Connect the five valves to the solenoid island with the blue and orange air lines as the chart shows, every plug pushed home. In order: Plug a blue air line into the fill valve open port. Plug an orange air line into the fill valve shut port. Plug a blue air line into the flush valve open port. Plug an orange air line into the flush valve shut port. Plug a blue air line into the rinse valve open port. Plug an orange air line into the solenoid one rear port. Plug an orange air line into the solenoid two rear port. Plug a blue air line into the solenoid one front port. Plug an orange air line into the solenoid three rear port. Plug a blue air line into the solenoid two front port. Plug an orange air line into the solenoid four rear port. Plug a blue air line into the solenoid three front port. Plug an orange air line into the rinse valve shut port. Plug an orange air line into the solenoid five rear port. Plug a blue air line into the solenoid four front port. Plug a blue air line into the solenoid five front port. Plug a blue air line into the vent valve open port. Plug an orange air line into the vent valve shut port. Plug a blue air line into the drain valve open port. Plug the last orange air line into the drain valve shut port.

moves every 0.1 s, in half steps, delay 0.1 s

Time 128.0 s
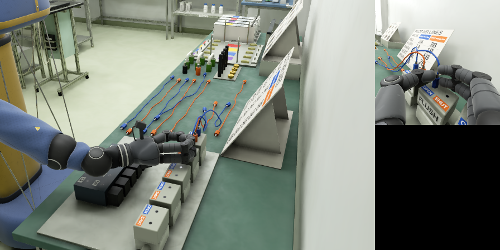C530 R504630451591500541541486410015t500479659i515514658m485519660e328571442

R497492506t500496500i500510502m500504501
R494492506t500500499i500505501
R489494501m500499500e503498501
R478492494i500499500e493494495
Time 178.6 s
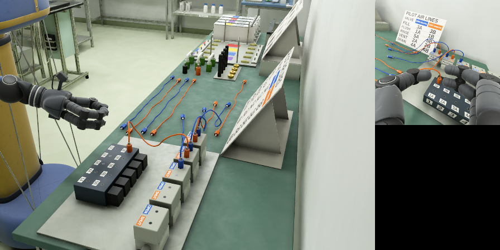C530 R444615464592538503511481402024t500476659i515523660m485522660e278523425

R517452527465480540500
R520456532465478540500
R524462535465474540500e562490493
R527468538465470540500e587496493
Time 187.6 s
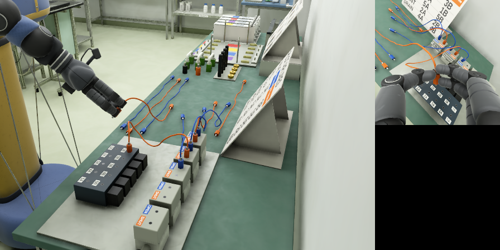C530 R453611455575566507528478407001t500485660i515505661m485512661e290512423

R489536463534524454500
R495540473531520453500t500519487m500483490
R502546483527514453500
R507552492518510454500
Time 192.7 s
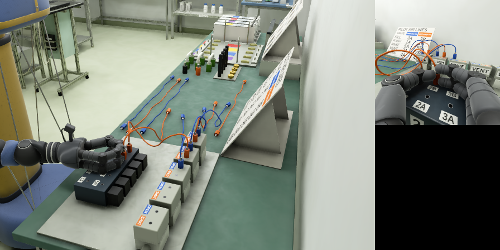C530 R456638448600500504504496400000t500485660i515504661m485512661e312547429

R499498503t500517488i500487491m500485491
R499496503t500507493i500500495m500495495
Rt500495499i500512499m500506498
R498496505t500491501i500512499m500510499
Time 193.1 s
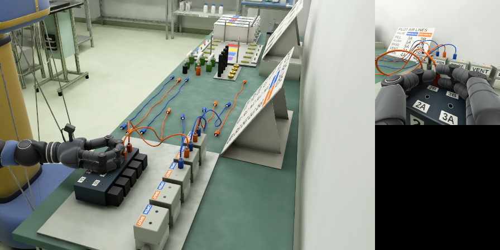C530 R456638448600500504504496400004t500484658i515508660m485513660e312547429

Rt500489502i500517500m500511500
Rt500494500i500511500m500510501
Ri500506500
R497498504t500501499m500504500
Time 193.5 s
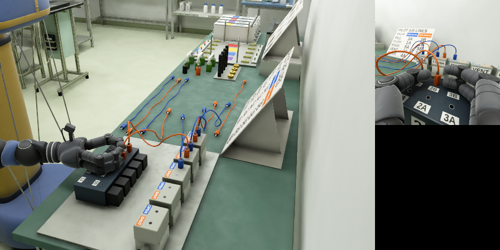C530 R456638449600499504504496400026t500475659i515523660m485525660e312547429

Rm500502500
Rm500501500
Rm500499500
R495496503
R490496503m500498500
R476492502m500498500
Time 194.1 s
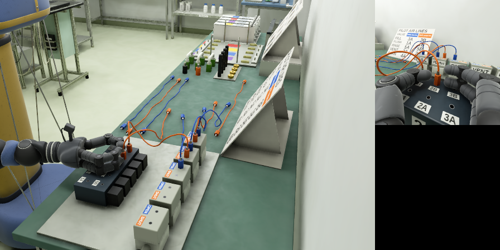C530 R455638449600499504504496400025t500476659i515523660m485525660e311547429

R460486501m500498500
R440474503m500498500
R431462508498500501500e452464487
R454436525493500508500
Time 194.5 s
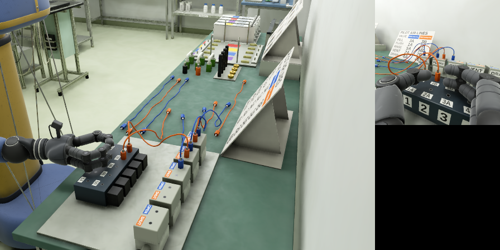C530 R444634449600499503503496400024t500476659i515523660m485523660e302542427

R489410547484498516500
R515404558466496525500e424424487
R532414558451492531500
R539428559439486533500
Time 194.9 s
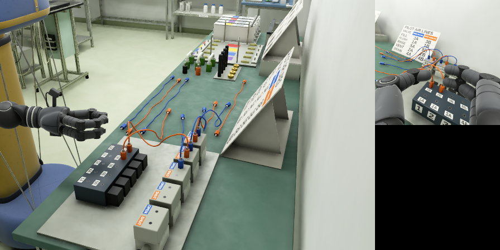C530 R446616460599516503507474404024t500476659i515523660m485522660e288526425

R543442558431480536500
R542456557426474536500
R541464555425468534500
R540470553424464532500
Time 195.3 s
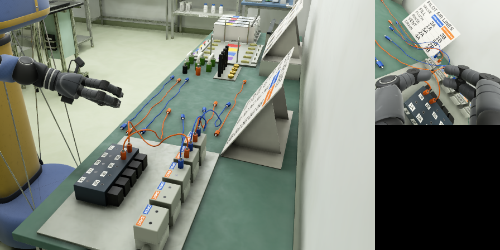C530 R455608471591541504533434433024t500476659i515523660m485522660e289519424

R538474552425458529500e565476499
R537478551425454529500e582472501
R538480550426450531500e597470502
R538486550430446531500e609466507
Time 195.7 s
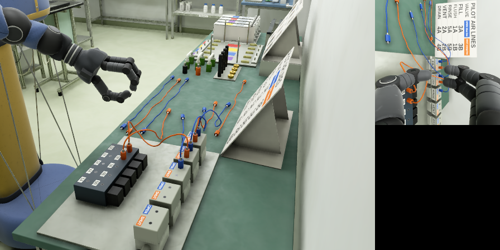C530 R463604481579561504561422492024t500476659i515523660m485522660e305514423

R538488550435442531500
R539490551439438531500
R539492554442436532500
R540494553447434531500e639448538
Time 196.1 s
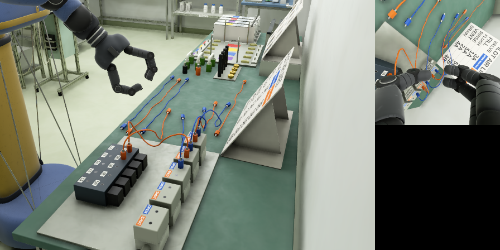C530 R471603491562578504565446554024t500476659i515523660m485522660e330506427

R541494555449432532500e643440550
R543494558455430534500
R544498560459428534500
R548498563466428534500e638452578
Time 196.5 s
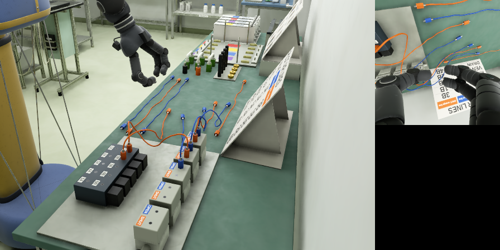C530 R480603501541591502532483593024t500476659i515523660m485522660e360494438

R548502563473430533500e633462585
R548502563478432530500e627476590
R546506564482432530500
R550506566486432528500
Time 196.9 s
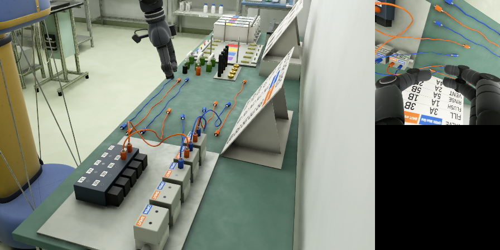C530 R490604514518598502482501598024t500476659i515523660m485522660e386487456

R551508568488432527500
R553512572491430521500
R555516575493426513500e589492613
R555524575497424506500e574502603
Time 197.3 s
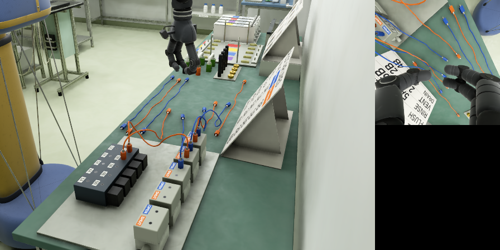C530 R501607528501600501434500575024t500476659i515523660m485522660e408484480

R555530575498424501500e563520591
R549548569499428498500e557536583
R545568562499432498500e552542583
R538584552498440496500
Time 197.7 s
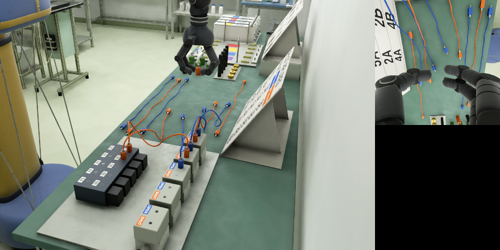C530 R513618543499600501405499530024t500476659i515523660m485522660e421489499

R531592545498452496500
R521590534501470497500
R511582521501488497500
R503564510
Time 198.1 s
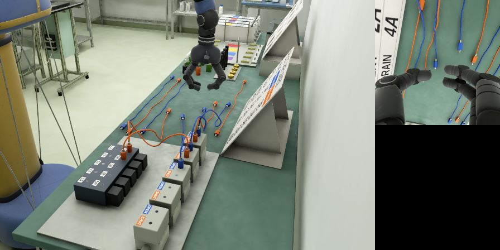C530 R518637550499600501400499506024t500476659i515523660m485522660e428501510

R499544503
R498524501
R496514502499500498500
hold
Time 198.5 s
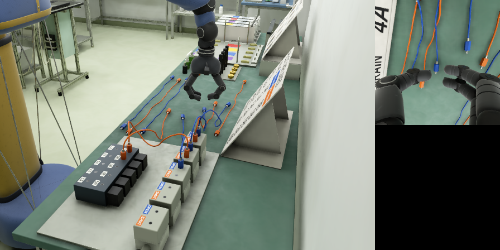C530 R519644550500600500400500506024t500476659i515523660m485522660e428506512

R499500503
hold
hold
hold
R500518500t500501499i500499500m500499500
